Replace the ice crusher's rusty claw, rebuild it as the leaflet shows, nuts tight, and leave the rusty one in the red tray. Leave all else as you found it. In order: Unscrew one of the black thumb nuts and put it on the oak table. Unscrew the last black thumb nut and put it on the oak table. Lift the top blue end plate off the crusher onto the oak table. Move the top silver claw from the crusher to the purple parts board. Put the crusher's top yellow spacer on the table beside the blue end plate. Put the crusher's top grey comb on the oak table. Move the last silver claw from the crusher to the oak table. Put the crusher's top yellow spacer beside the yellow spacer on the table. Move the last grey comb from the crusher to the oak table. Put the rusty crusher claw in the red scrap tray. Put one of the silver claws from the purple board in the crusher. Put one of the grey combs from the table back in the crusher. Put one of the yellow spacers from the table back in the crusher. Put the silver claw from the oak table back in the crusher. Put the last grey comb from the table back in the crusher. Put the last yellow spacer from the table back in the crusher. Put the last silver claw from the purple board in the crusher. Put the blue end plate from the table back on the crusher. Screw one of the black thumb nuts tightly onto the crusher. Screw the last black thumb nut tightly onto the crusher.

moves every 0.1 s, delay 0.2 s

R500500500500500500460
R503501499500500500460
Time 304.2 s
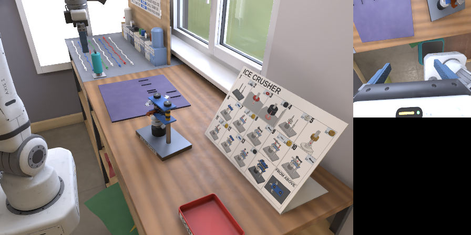C533 R418580486500600499535499406110e393523396

R508503497501500500460
R518506493501500500460
R528510489500500500460
R537513487500500500460
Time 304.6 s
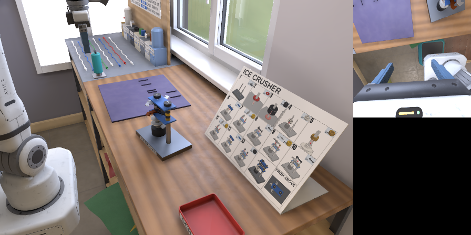C533 R420581485500600500535500406092e393523396

R542515485500501499463
R544515483
R545515483
R546515483
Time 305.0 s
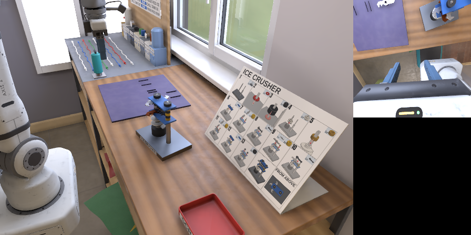C533 R437587479500600500534500406056e393523395

R546516483
R545516483
R545516483
R546515483
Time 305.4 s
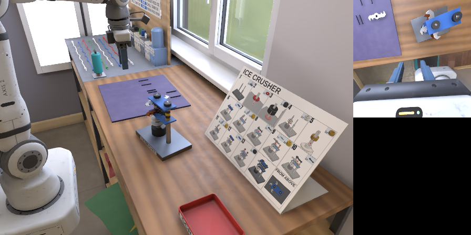C533 R456594471499600500534501406042e397523399

R546515483
R541518485
R533522488
R522521492
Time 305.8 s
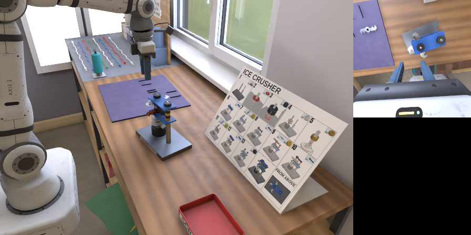C533 R476601464499600500534501406042e405524403

R510517496
R502510499
hold
hold
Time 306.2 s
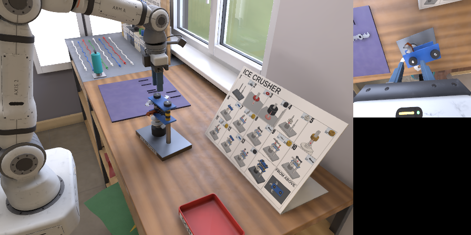C533 R484609461499600500534500406042e411526406

R500500500
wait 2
R498503498
R497508497
R498513497
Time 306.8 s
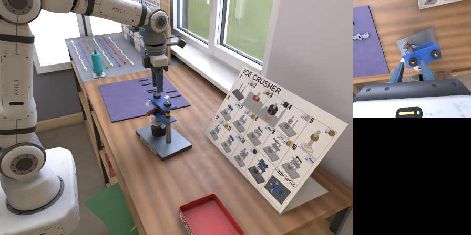C533 R484610461500600500534500406042e411526406

R499515499
R500513500
R500509500
hold
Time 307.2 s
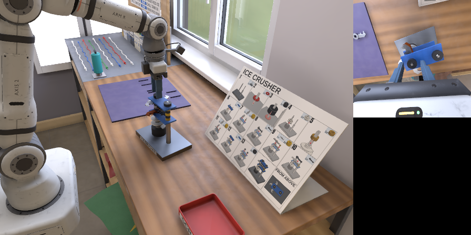C533 R483615460500600500534500406042e412526406

R500501500
R500500500500500500460
R500500500500500500460
R500500500500500500460
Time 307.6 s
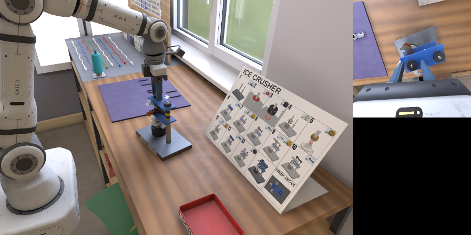C533 R483617460500600500534500406042e412526407

R500500500500500500466
hold
hold
hold
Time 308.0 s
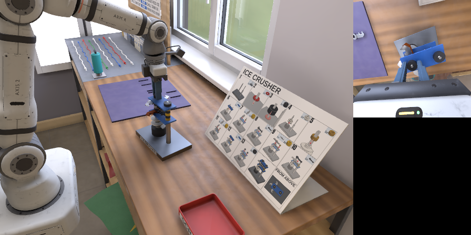C533 R483617460500600500534500406025e412526407

hold
R500500500500478500500
R500500500499456500500
R500500500499447500500
R500500500499447499500
R500500500499447499500
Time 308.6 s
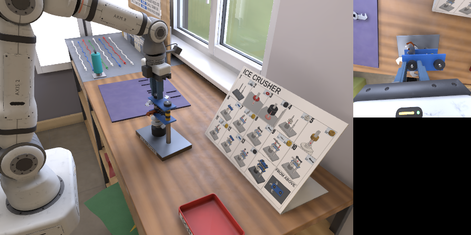C533 R483617460500600500569500428025e412526407

R500500500499447499500
R500500500500448499500
R500500500500448499500
R500500500500447499500
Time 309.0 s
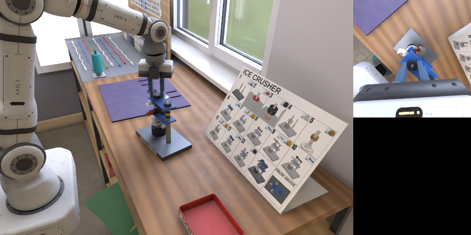C533 R483617460499600500600501499025e413526407

R500500500500447499500
R500500500500448499500
R500500500500448499500
R500500500500447499500
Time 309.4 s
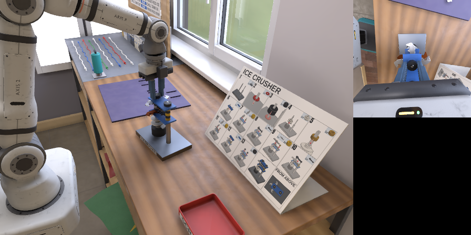C533 R483617460499600500571501570025e413526407

R500500500500447499500
R500500500500448499500
R500500500500451499500
R500500500500469499500
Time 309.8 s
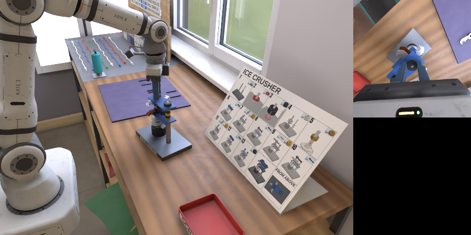C533 R483617460499600499500501600025e413526407

hold
hold
hold
R500500500501500500515
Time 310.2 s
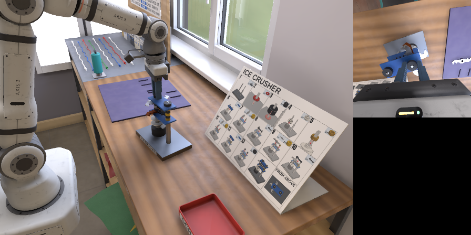C533 R483617460500600499463500593025e412526407

R500500500501500500510
hold
hold
hold
hold
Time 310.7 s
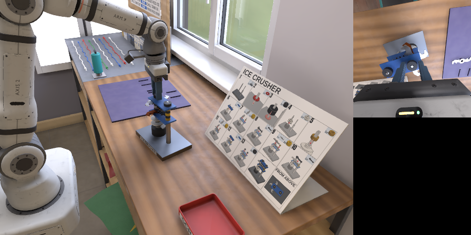C533 R483617460500600500463500593035e412526407

R500500500500512500500
R500500500500534500500
R500500500500549500500
R500500500500554500500
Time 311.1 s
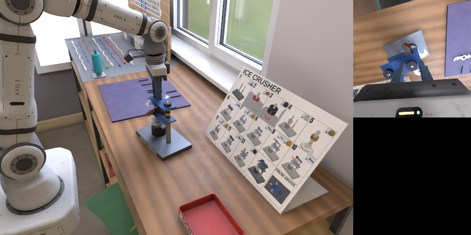C533 R483617460500600500477500597035e412526407

R500500500500555500500
R500500500500554500500
R500499500501554500500
R500499500501555500500
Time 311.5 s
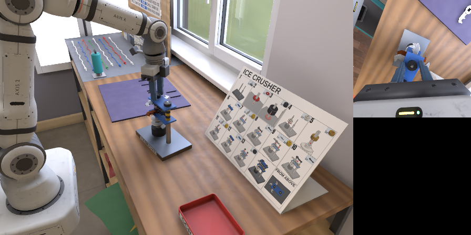C533 R483617460500600500555500584035e412526407

R500500500500555501500
R500500500500554501500
R500500500500554500500
R499500499501555500500
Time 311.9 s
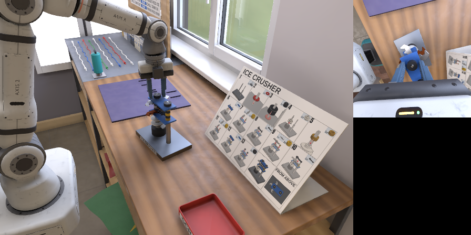C533 R483617460500600500599500517035e412526407

R500500500501555500500
R500500500500554501500
R500500500500554501500
R500500500501555500500
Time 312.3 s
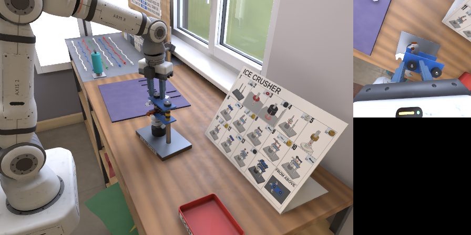C533 R483617460500600500579500439035e412526407

R500499500501555500500
R500499500500554500500
R500500500500554500500
R500500500501554500500
